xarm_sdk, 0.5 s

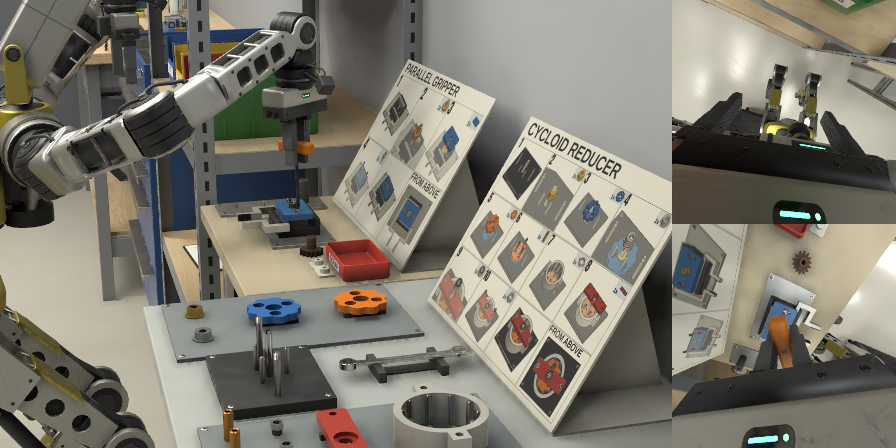R 435 -373 142, 1 0 -100, -88 -48 0, 17. L 255 114 223, 0 0 -100, 0 -100 0, 110. Base. Camera -194 -2085 584, 36 89 -29, 92 -38 -1
right.set_servo_cartesian([434.9, -373.0, 142.3, -179.7, -0.2, -61.6])
right.set_gripper_position(134)
left.set_servo_cartesian([255.0, 113.8, 223.5, 180.0, 0.0, 0.1])
left.set_gripper_position(850)
base.move(0.0, 0.0, 0.0)

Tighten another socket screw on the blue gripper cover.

right.set_servo_cartesian([433.0, -374.1, 142.6, -179.9, -0.1, -6.5])
right.set_gripper_position(3)
left.set_servo_cartesian([254.9, 113.7, 223.7, 180.0, 0.0, 0.0])
base.move(-0.2, 0.1, 0.0)
